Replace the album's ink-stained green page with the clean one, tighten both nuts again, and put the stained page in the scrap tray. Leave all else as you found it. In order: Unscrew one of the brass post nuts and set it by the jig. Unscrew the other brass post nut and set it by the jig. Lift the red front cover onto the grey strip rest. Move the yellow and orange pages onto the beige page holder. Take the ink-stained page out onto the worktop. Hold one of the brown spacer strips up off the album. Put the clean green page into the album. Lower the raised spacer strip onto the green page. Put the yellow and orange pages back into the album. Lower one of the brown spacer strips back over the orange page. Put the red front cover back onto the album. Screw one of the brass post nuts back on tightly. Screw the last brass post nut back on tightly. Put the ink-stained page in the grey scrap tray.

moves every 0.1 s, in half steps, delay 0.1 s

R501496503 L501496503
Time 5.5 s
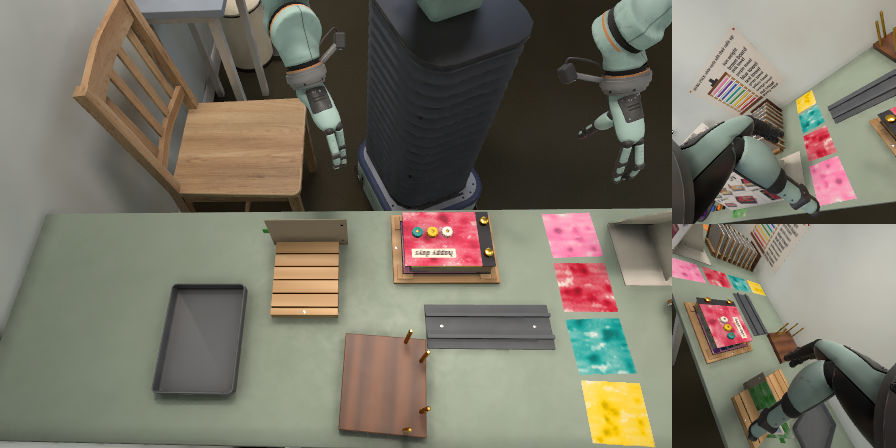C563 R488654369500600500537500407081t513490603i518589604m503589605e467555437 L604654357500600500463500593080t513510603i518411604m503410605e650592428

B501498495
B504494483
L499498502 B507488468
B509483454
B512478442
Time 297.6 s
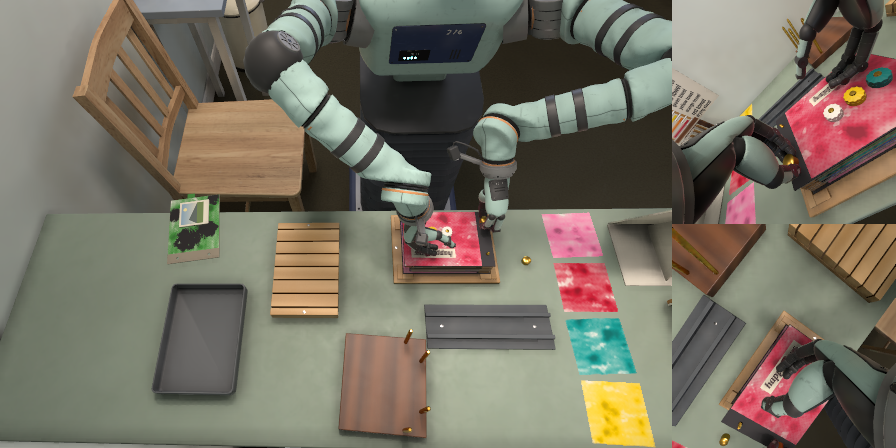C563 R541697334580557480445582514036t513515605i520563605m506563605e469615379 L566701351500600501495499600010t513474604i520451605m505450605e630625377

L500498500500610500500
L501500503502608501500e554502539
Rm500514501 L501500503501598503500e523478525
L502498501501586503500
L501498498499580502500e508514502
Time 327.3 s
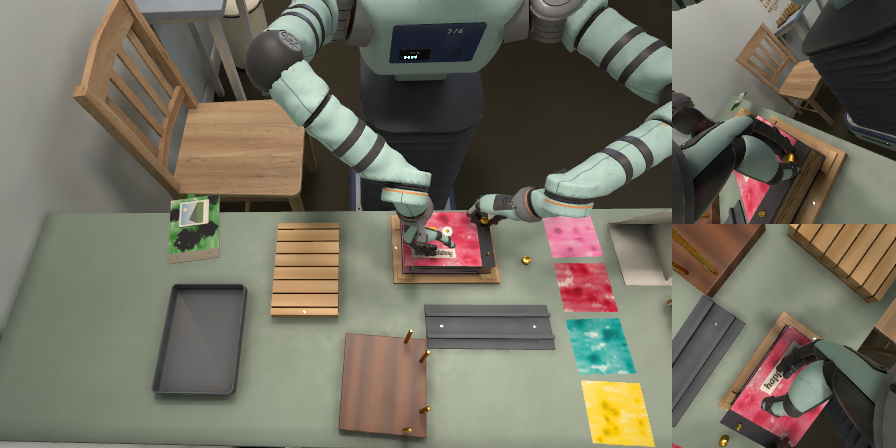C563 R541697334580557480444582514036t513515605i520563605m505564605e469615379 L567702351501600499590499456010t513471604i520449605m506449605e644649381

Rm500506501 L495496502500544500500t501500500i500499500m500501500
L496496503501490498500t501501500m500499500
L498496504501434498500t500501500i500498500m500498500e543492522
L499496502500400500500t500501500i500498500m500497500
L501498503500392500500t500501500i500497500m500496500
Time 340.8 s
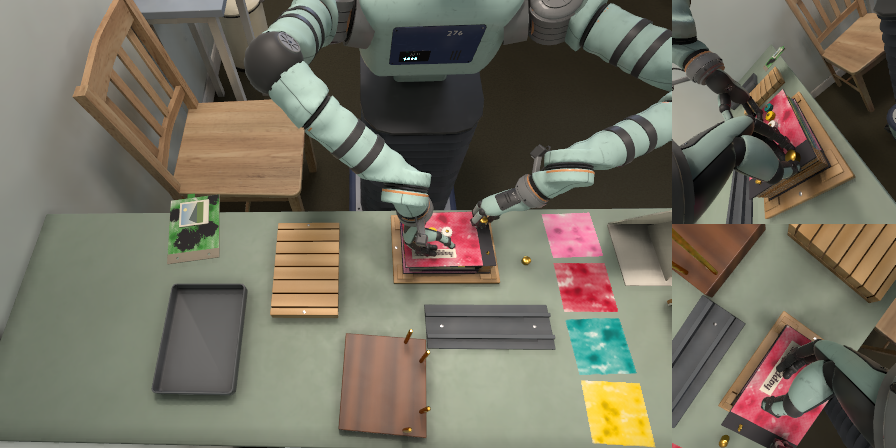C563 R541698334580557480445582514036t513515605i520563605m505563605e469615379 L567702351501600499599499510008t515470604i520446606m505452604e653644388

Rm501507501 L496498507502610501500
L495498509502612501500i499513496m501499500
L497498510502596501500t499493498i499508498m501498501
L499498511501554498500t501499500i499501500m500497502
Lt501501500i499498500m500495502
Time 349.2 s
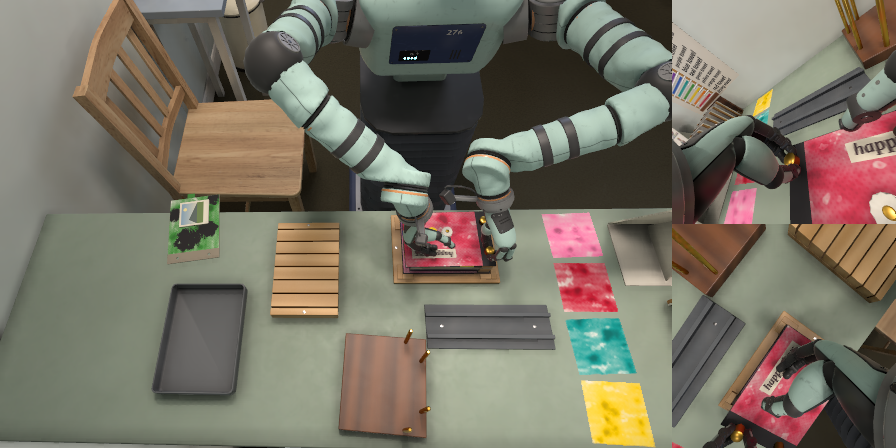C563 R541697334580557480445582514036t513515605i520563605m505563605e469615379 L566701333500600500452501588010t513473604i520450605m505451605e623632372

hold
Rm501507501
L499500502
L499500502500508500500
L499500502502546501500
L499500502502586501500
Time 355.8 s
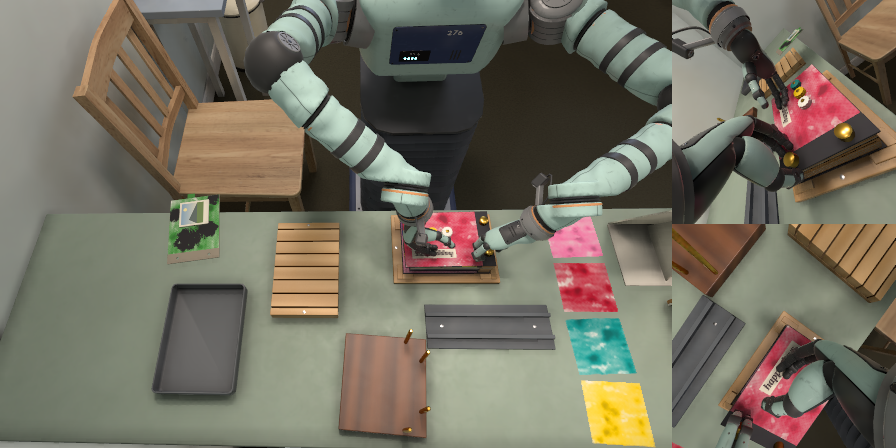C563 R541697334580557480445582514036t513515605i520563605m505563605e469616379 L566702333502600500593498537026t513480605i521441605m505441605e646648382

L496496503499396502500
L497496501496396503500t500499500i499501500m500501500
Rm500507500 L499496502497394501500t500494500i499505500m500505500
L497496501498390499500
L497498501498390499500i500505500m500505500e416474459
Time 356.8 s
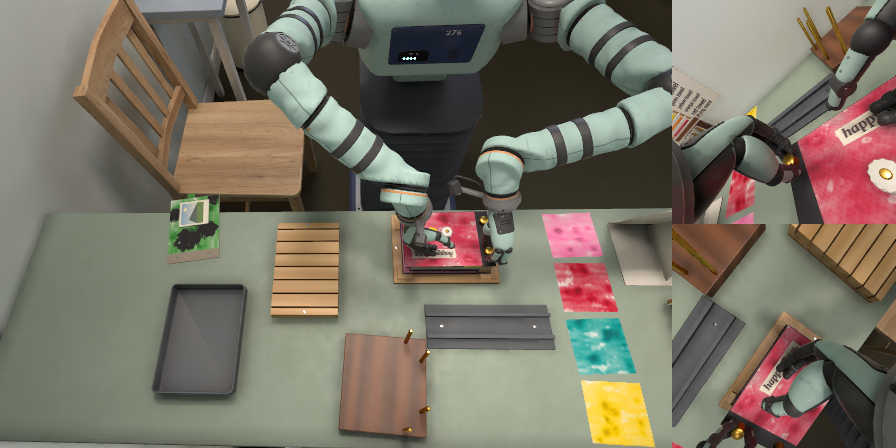C563 R541698334580557480445582514036t513515605i520563605m505563605e469616379 L566702333500600501486499599013t513475605i520450606m505449606e631637374

L501498503500610500500t500487497i499504499m500504498
Rm500508502 L499496502500610500500t500486496i499506498m500505498
L500496500499608502500i499507498
L500496500499604502500t501489496
Rm501507501 L501496498501602503500
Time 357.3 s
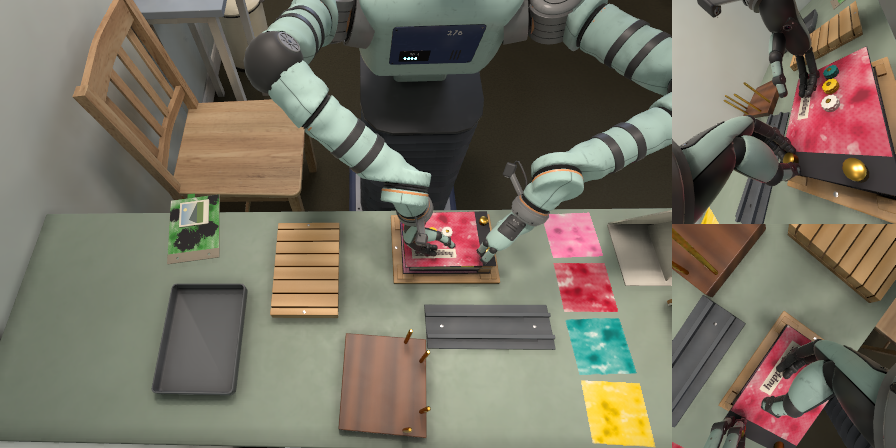C563 R541697334580557480445582514036t513515605i520563605m505564606e469616379 L566702334502600500578499563010t513472604i520449605m506449605e647642382

L498496499501606503500
L497496501501610503500
L497496501502610501500
L497494501500610500500
L497494501500610500500
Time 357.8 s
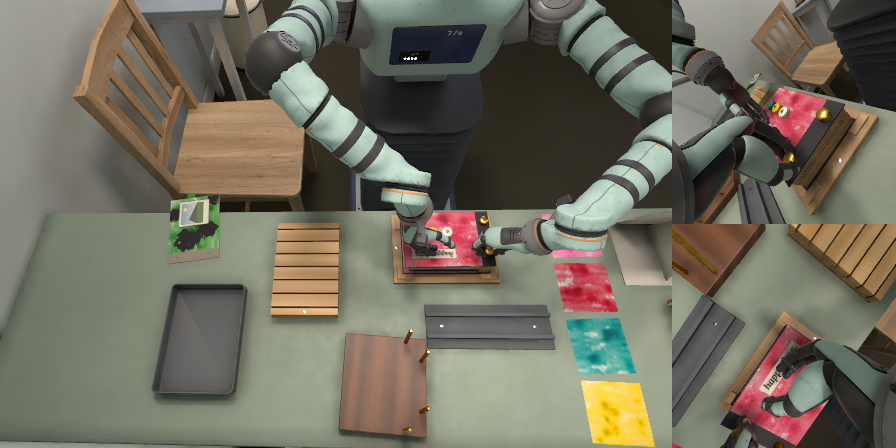C563 R541697334580557480445582514036t513515605i520563605m506564606e469616379 L566702333501600500595499468010t514472604i521449606m506449605e639653377

L496494503500590500500t499494499i499504499m500503499
Rm500506500 L498494504500548500500t500499500i500501500m500501500
L499494502501496498500t500501500i500499500m500499500
Rm500507500 L501496503501440498500i500498500m500498500
L501498503498404499500t500501499i500498499m500497499
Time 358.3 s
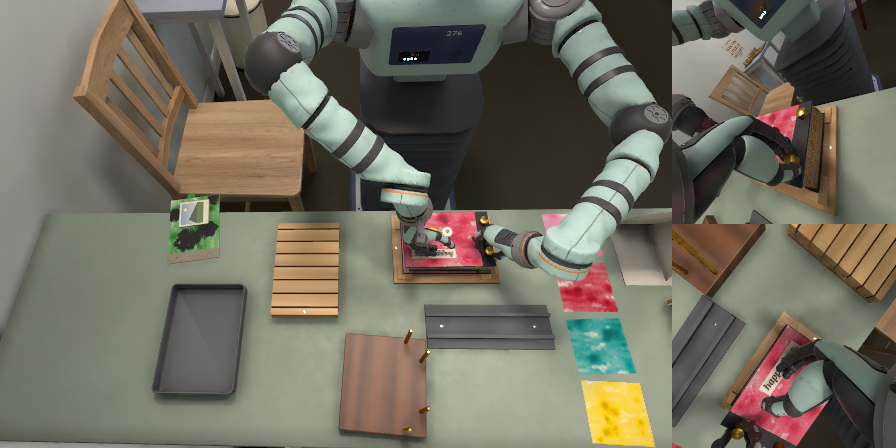C563 R541698334580557480445582514036t513515605i520563605m505563605e469615379 L566701333500600500575500434013t514474605i521448606m506448606e625654371

L501498503498392499500t500502500i500497500m500497500
L501496503499388502500t500506500i500494500m500494500
Rm500507501 L499496502499388502500e557460534
L499498502499392502500t499504500i499497500
L498498504499394502500
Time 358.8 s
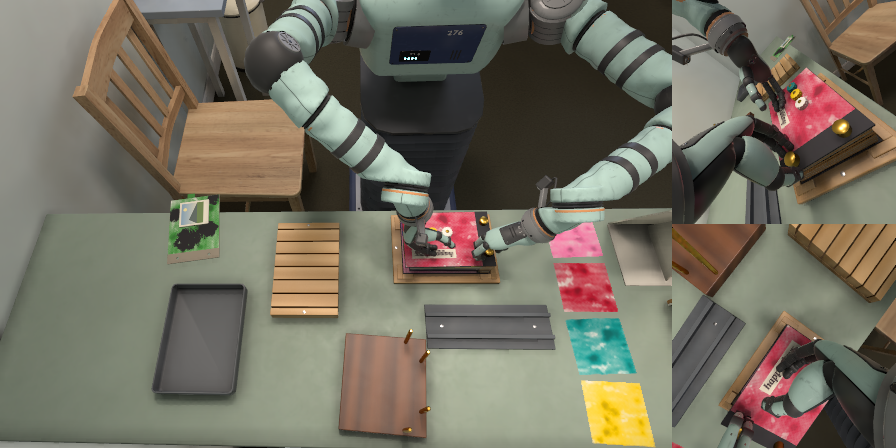C563 R541697334580557480445582514036t513515605i520563605m505564605e469616379 L566702333502600500595498530024t514479605i521442606m506442606e645649381

L497498505499396502500
L498496504499396502500
L497496501497394501500t500495500i500505500m500505500
L497498501497392501500i500506500m500506500
L497498501498390499500t500495500i500506500m500506500
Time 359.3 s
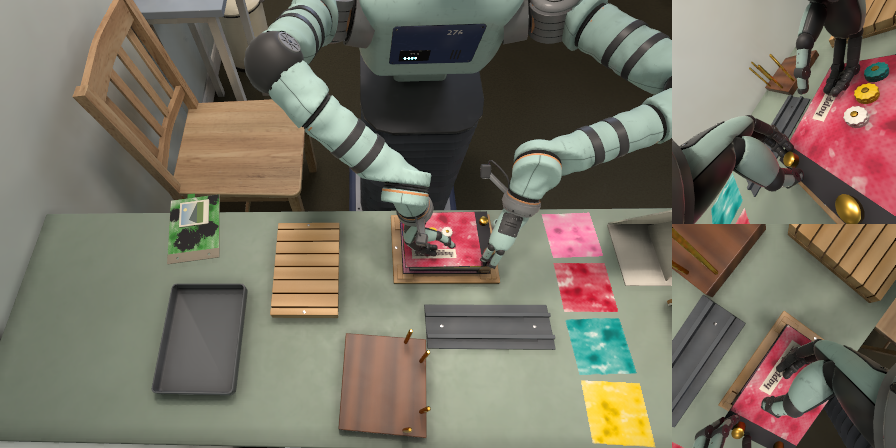C563 R541697334580557480445582514036t513515605i520563605m505564605e469616379 L566702334500600501527499596022t513478605i520444606m506443606e643641380

L497496501499390497500t500496500i500506500m500506500
L497496501497416496500t500496500i500506500m500506500
Rm500507502 L499496502497500496500t500498500i500502499m500506499
L501496503499574497500t500496499i499502499m499503498
L504496502500604500500t501492497i499504498m499504497e581530535
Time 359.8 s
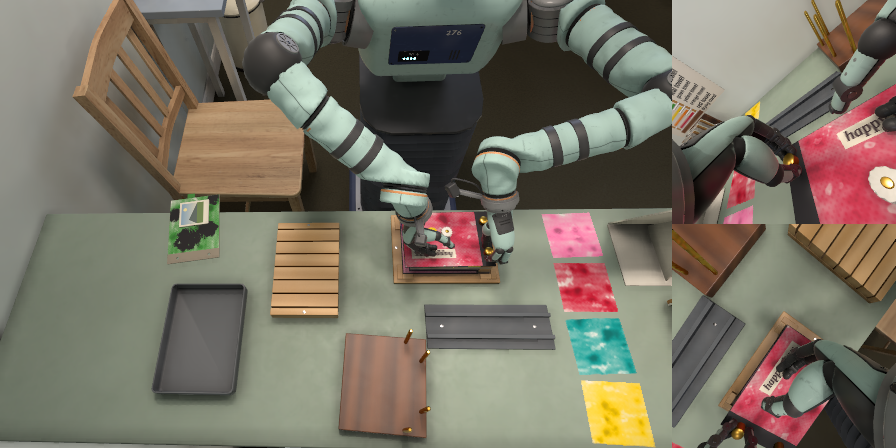C563 R540698334580557480445582514036t513515605i520563605m505563605e469616379 L566702333500600501479499598012t513474605i520449606m506449606e630637374

Rm500507501 L502498501500610500500t501488496i499506498m499506497
L501496503500612500500i499507498
L502496501500610500500t499490497
L500496500499604502500m500506497
Rm500507500 L501496498499600502500
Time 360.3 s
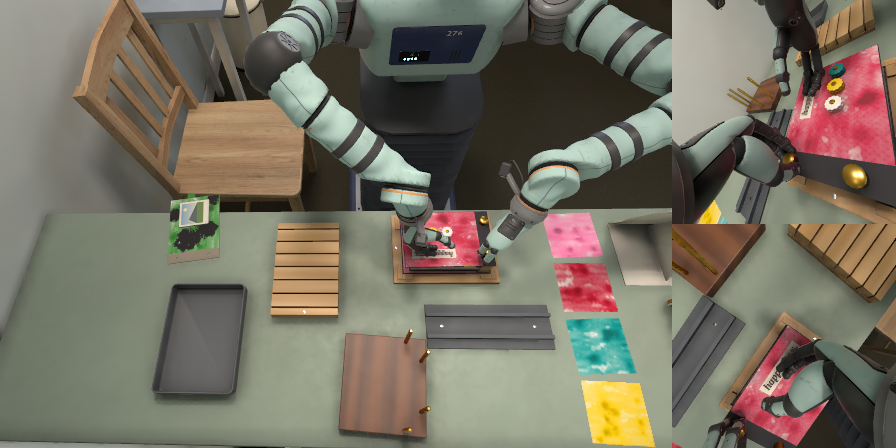C563 R541697334580557480445582514036t513515605i520563605m505564606e469616379 L566702334502600501573498569010t514472604i520449606m505450605e646642382

L501496498499604502500
L498496499501608503500
L497496501502610501500
L497494501502610501500
L497494501502610501500
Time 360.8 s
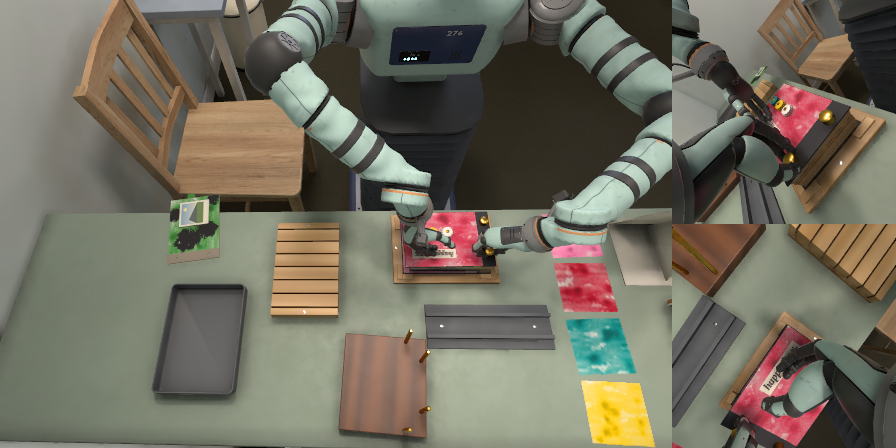C563 R541698334580557480445582514036t513515605i520563605m505563605e469616379 L566702333501600500597499476010t514472604i520449606m505450605e640652378

L496494503500604500500t499493498i499505498m500504498
Rm501507501 L496494503500568500500t500498499i500502499m500501499
L498494504501526498500t500501500i500499500m500499500
Li500498500m500498500
L499496502t500501500i500498500m500498500
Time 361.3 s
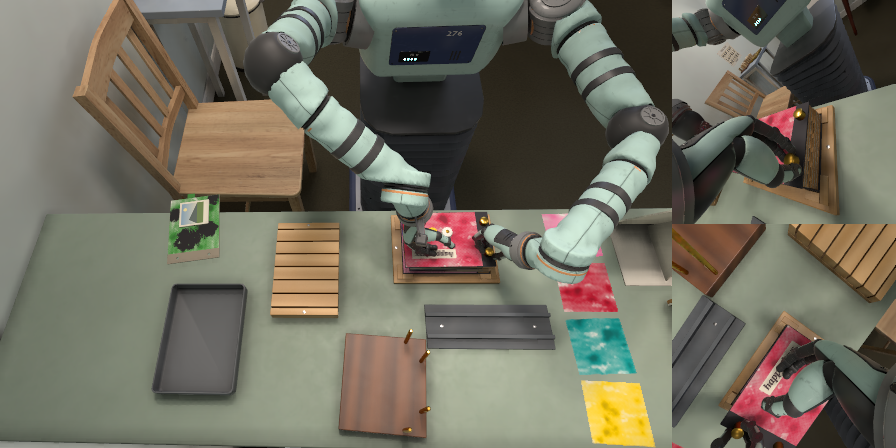C563 R541697334580557480445582514036t513515605i520563605m506563605e469615379 L566701333500600500566500425013t514474604i521449606m505449605e624655371

Lt500502500i500497500m500498500
Lt500505500i500493500m500494500
Lt499506500
Lt499504500
hold
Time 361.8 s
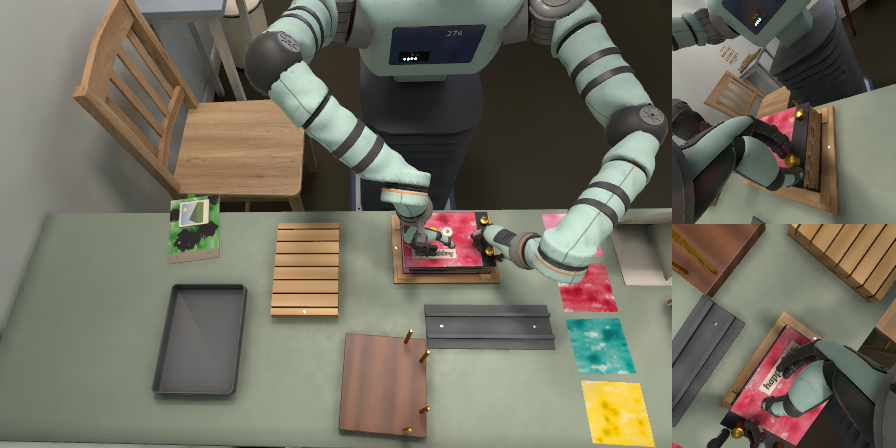C563 R541697334580557480445582514036t513515605i520563605m506563605e469616379 L566701333500600500566500424024t513479604i521442605m505443605e623654371

L501498503500480500500i499500500
L501498503500436500500
Rm500508501 L501498503497404501500
L501496503497392501500
L501496503499390502500e572476539
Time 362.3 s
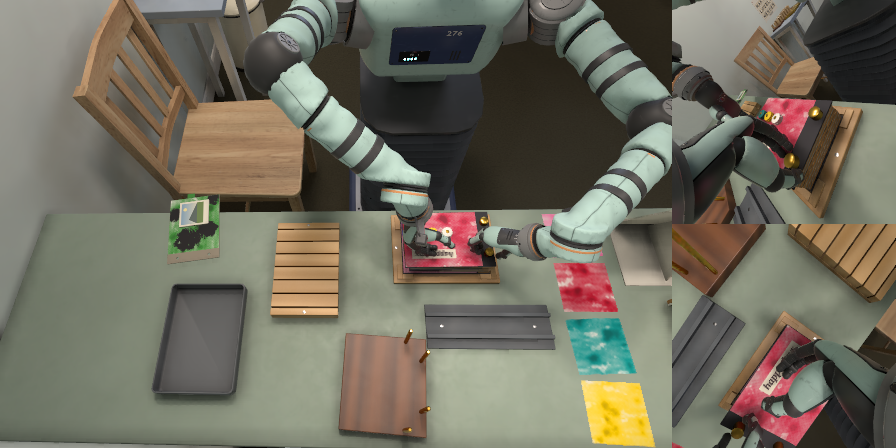C563 R541698334580557480445582514036t513515605i520563605m506563605e469616379 L566702333501600499595498468026t513480604i520441605m505442605e634655375

L500498500499390502500
Rm499507500 L499498502499390502500
L498498504499394502500
L498496504499396502500
L496496503497396501500
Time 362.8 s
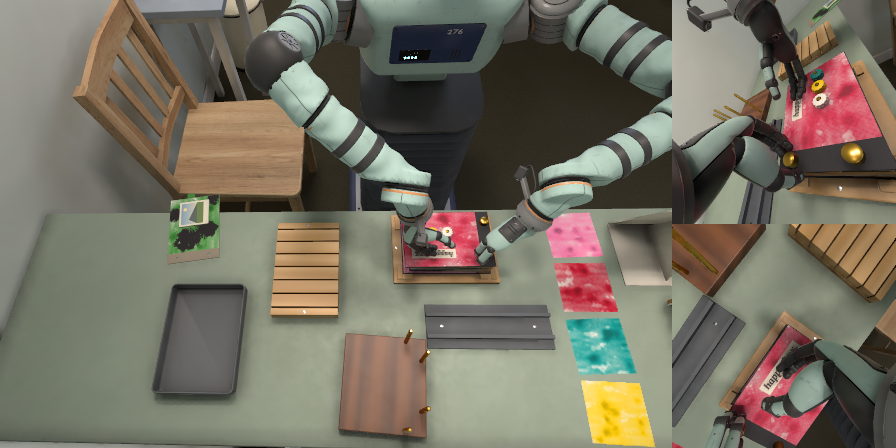C563 R541697334580557480445582514036t513515605i520563605m505563605e469615379 L566702333502600501577498564026t513480604i520442605m505442605e647644383

L497496501497394501500t500496500i500504500m501504500
Rm500507501 L497496501497392501500t500495500i500505500m501505500
L497496501498390499500t500495500i500506500m500505500
L497496501499390497500t500496500i500506500m500505500
L497496501497416496500t500496500i500506500m500505500
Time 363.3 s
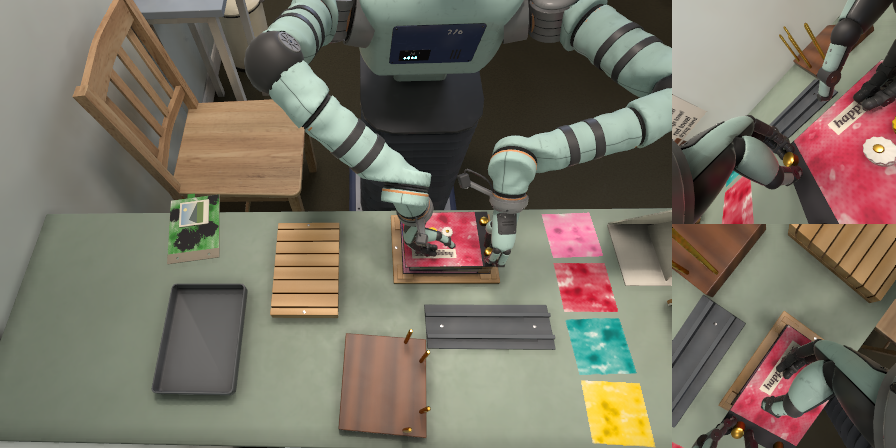C563 R541697334580557480445582514036t513515605i520563605m505563605e469615379 L566702333499600501485499599016t513476604i520447606m505447605e636640376

Rm500507502 L499496502497500496500t500496500i500506500m500505500
L501496503499574497500t500498500i500501499m500500499
Rm501508502 L504498502500604500500t500496499i500503499m500503498e581530535
L504498502500610500500t500492497i499504498m500505497
L501496503500612500500t500489496i499507498m499507498
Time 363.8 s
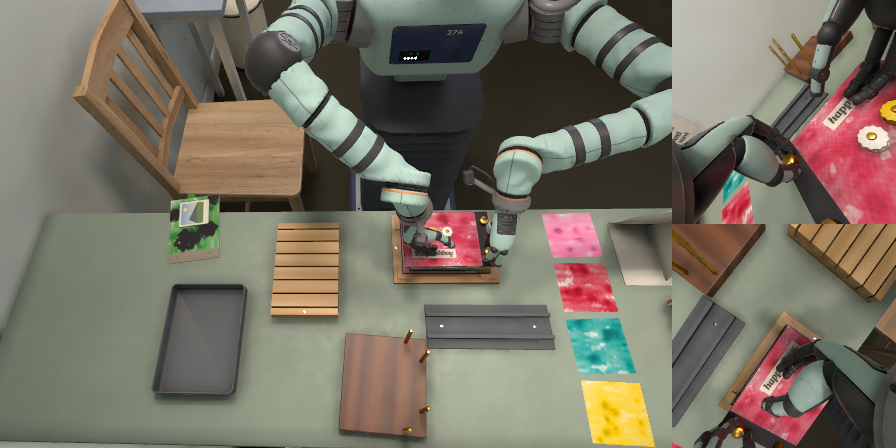C563 R541697334580557480445582514036t513515605i520563605m505564606e469615379 L566702333500600501519499598012t513473605i520450606m506448605e638641377

L500498500500610500500
Rm500507500 L500496500499604502500
L501496498499600502500
L501496498501604503500
L501496498502608501500
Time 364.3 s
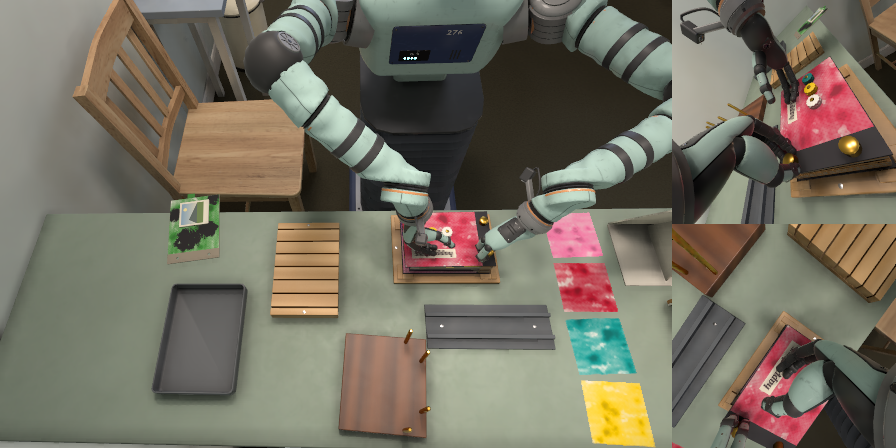C563 R541697334580557480445582514036t513515605i520563605m505564605e469616379 L566702333502600500593499537010t514473604i521451606m505450606e647645382

L500496500502610501500
Rm500507501 L498496499502610501500
L497494501502612501500
L497494501500604500500t499493498i499505498m500504498
L497494501500566500500t499498499i500501499m500501499
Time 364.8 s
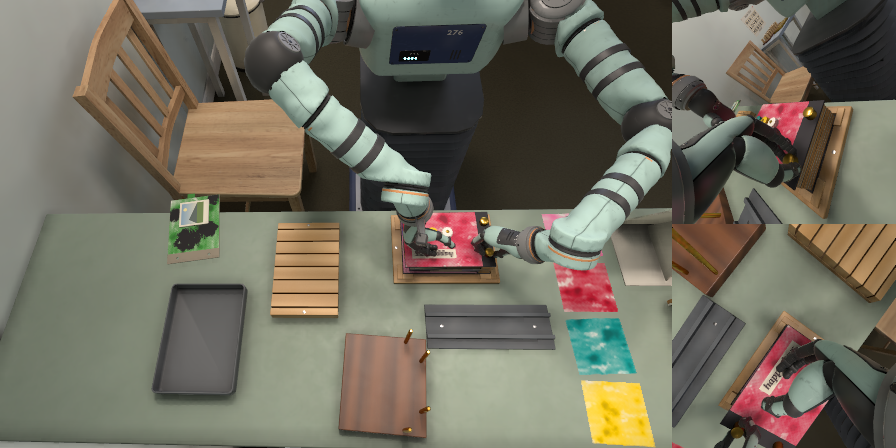C563 R541697334580557480445582514036t513515605i520563605m505563605e469615379 L566702333500600500579500439010t514473604i521451606m505450606e631655374

L497494501500518500500t500501500i500499500m500499500
L499496502498460499500t500501500i500499500m500498500
L499496502499414497500t500501500i500498500m500498500
L501496503500396500500t499502500i500497500m500497500
L501498503499392502500t499505500i500493500m500494500
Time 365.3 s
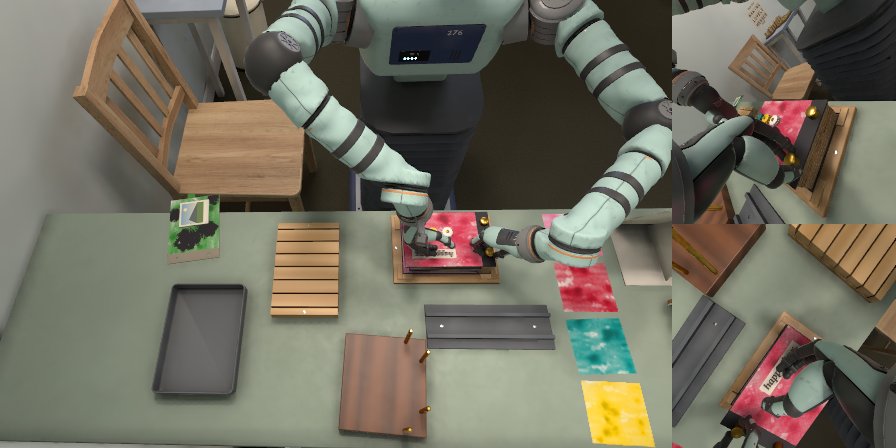C563 R541697334580557480445582514036t513515605i520563605m505563605e469615379 L566702333502600500592498460015t514475604i521448606m505447606e632655374

L499498502499390502500t499506500i499493500m500494500
L499498502499390502500t499504500i499495500
L498498504499392502500t499501500
L497496505499396502500m501500500
L498496504499396502500
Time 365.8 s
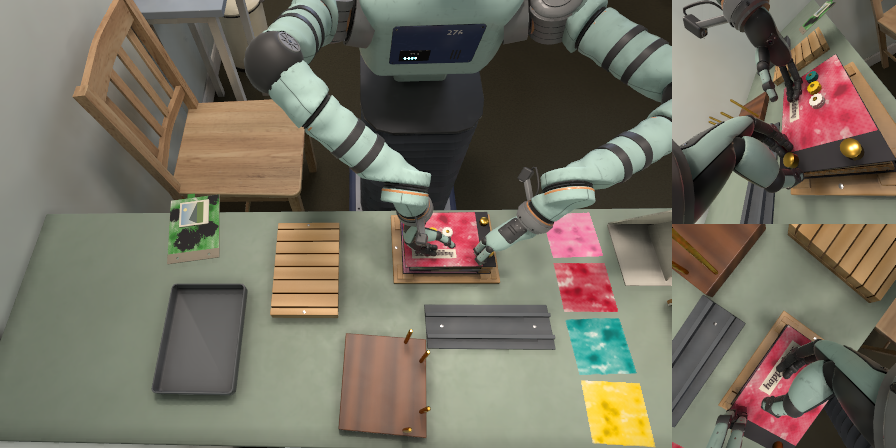C563 R541697334580557480445582514036t513515605i520563605m505564605e469616379 L566702333502600500581499558026t513480604i520441605m505441606e647647383

L497498501499394502500t500498500i500502500m500502500e468482479
L497498501497392501500t500495500i500506500m500506500
L498496499498390499500
L498496499499390497500t500496500i500506500m500505500
L500496500497396496500t500497500i500506500m500506500
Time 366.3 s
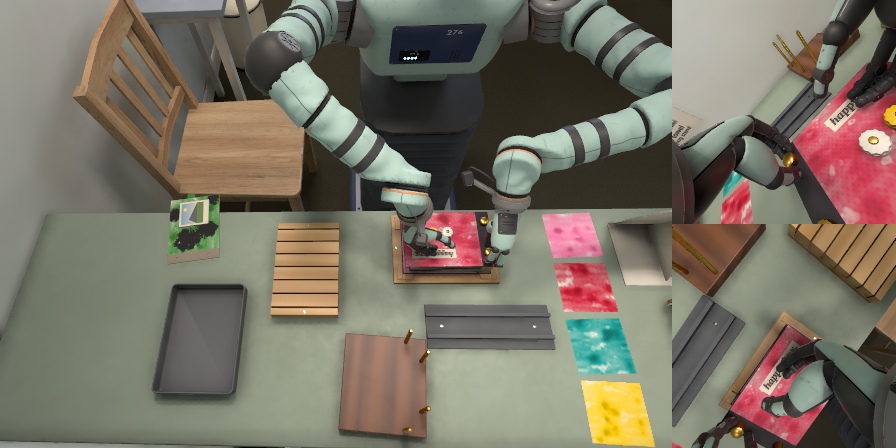C563 R541697334580557480445582514036t513515605i520563605m505564605e469616379 L566702333499600501493499600017t513476604i520446606m505446606e638641377

L499496502497464496500t500497500i500506500m500501500
L499496502499552497500t500496500i500501499e536516514
L503498504501596498500t500499500i500503499m500503499
L503498504500608500500t500495499i499504499m500506498
L502498501500612500500t501492497i499507498m500508497
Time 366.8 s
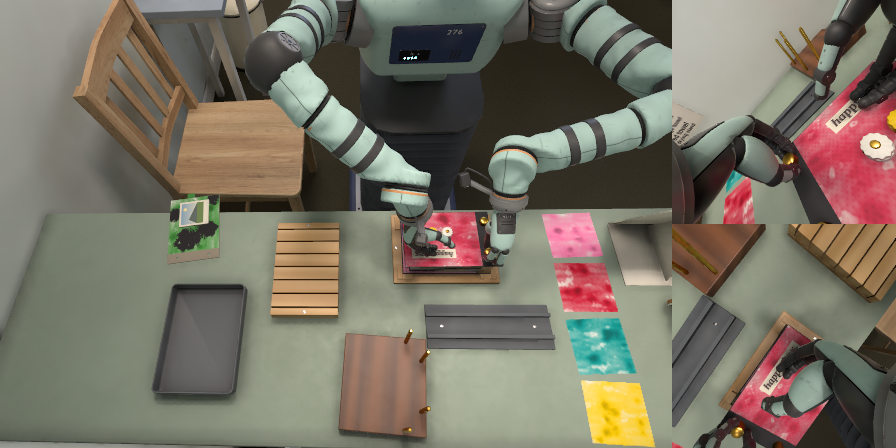C563 R541697334580557480445582514036t513515605i520563605m505564605e469615379 L566702333500600501510499599012t513473605i521449606m505448606e636640376

L499498502500612500500t501490497i498507498m500508497
L499498502500606500500
L500496500499602502500
L501496498501602503500
Rm501507501 L499496497502606501500t500490497m499506498
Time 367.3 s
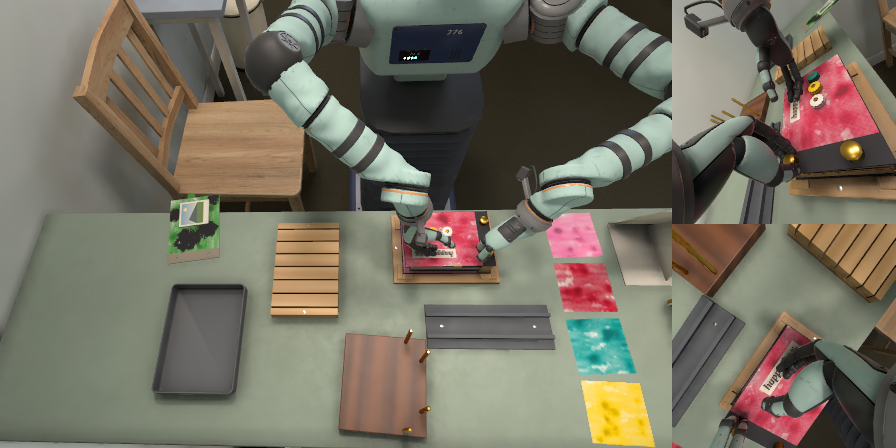C563 R541697334580557480445582514036t513515605i520563605m505564605e469615379 L566702333501600500590499544010t514473604i520451606m506450605e647645383

L498496499502610501500
Rm501507500 L497496501502610501500
L497496501502610501500
L497496501500610500500m500505498
L497494501500584500500t499496499i500503499m500502499
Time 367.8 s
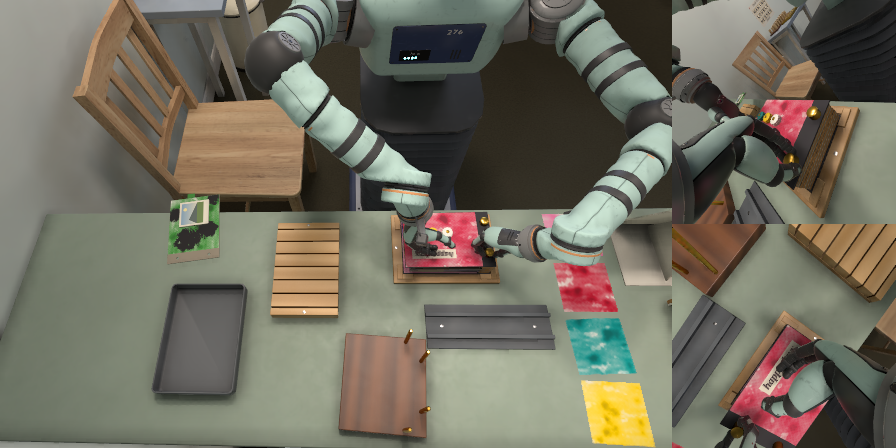C563 R541698334580557480445582514036t513515605i520563605m506563605e469615379 L566702333500600500584500446010t514473604i520451606m505450606e633655375

L496494503500540500500t500501500i500499500m500499500
Rm500508501
L499496502t500501500i499498500m500498500
Rm500508502 L499496502501502498500t500502500i500498500m500498500
Lt500503500i500497500m500496500
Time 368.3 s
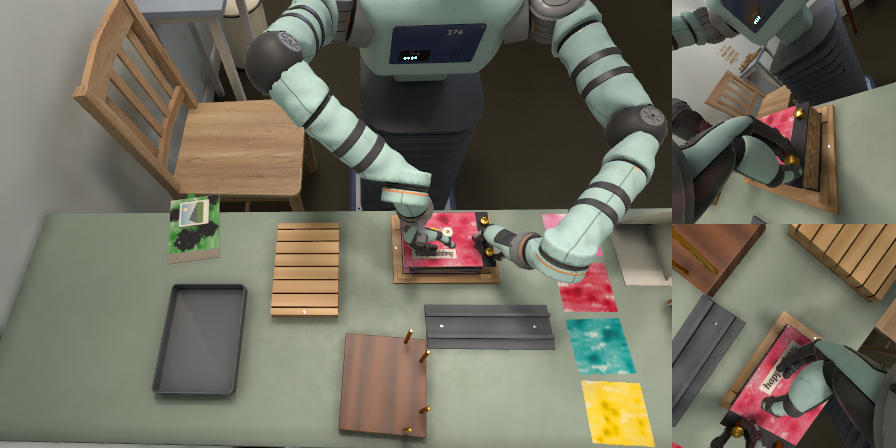C563 R541697334580557480445582514036t513515605i520563605m506563605e469615379 L566702333500600500566500425014t514475605i520448606m505449606e623655371

Lt499507500i500492500m500492500
Lt499505500i500493500m500494500
Lt499502500i500496500
Rm500507501
L499498502500470500500
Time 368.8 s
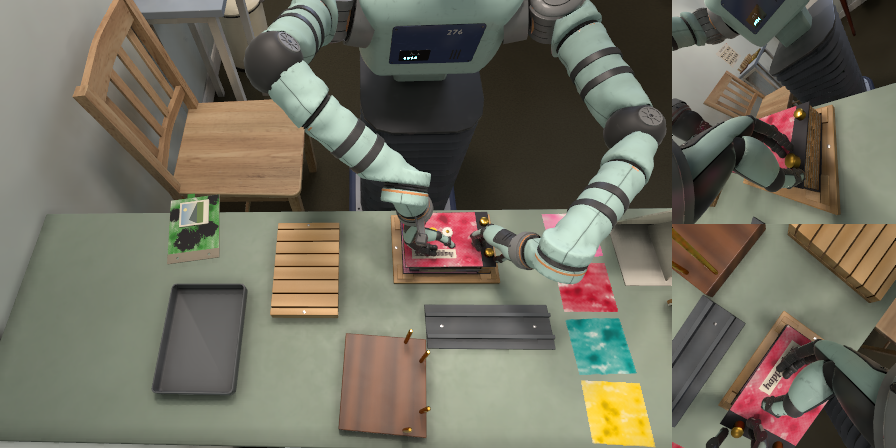C563 R541697334580557480445582514036t513515605i520563605m506564606e469615379 L566702333500600500565500424027t513481605i520441606m505441606e622655371

L499498502500426500500
L503498504500400500500
L504498502497392501500
Rm500508500 L502496501497390501500
L501498503499388502500
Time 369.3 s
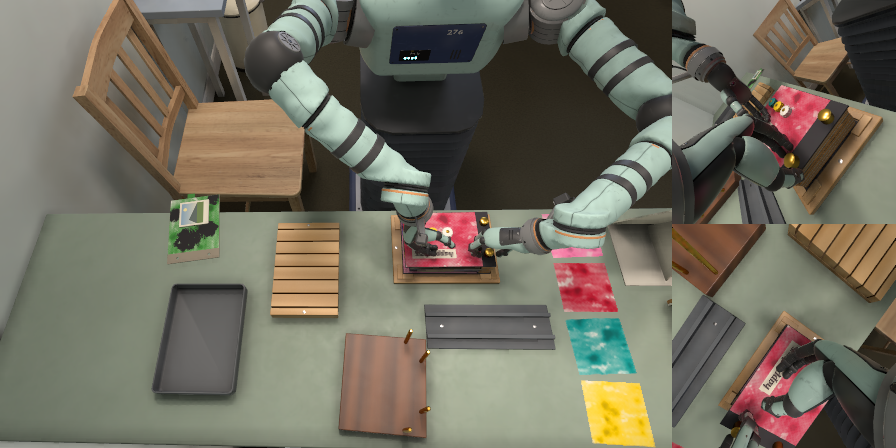C563 R541697334580557480445582514036t513515605i520563605m506564606e469615379 L566702333502600500600498492026t513480605i520441606m505441606e639655378

L499498502499390502500
L498498504499396502500
L498498504499396502500i500500499
L499498502497396501500m501500499
Rm499507501 L497498501497394501500t499493500i500506500m501506500e458484472
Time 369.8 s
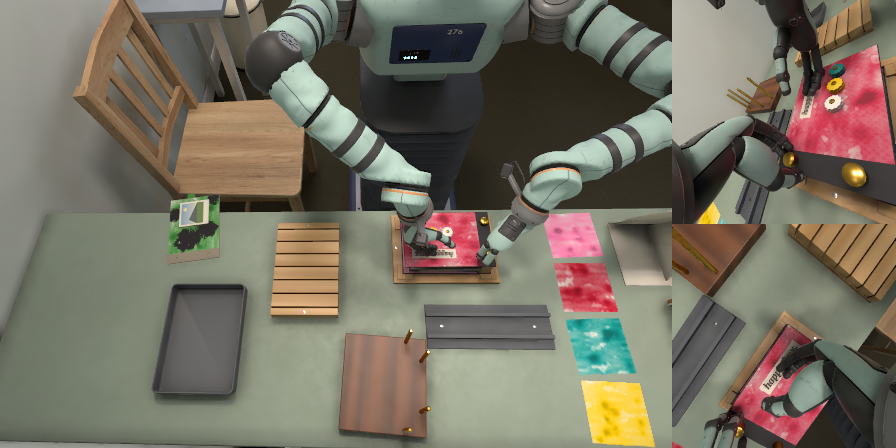C563 R541697334580557480445582514036t513515605i520563605m505564605e469616379 L566702333501600501559498581026t513480605i520442605m505442606e647645383

L497496501497392501500t499494500i500504500
L497496501498390499500t500494500i500504500m500505500
Rm500507501 L497498501499390497500t500494500i500506500m500506500
L499496502497432496500t500495500i500505500m500506500
L499496502497518496500t501500500i500505500
